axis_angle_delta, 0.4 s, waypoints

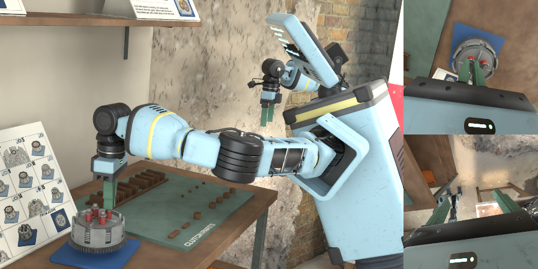R 417 -359 191, 0 0 -100, 11 -99 0, 100. L 468 589 126, 0 0 -100, -29 96 0, 9. Base. Camera -226 1566 602, 42 -88 -24, -89 -45 9

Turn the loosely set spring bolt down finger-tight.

right position: 0.0 0.0 0.1
left position: 0.0 0.0 0.0; rotation: 0.42 -0.69 0.59 0.2; gripper: 2.4
base: 0.0 0.0 0.0
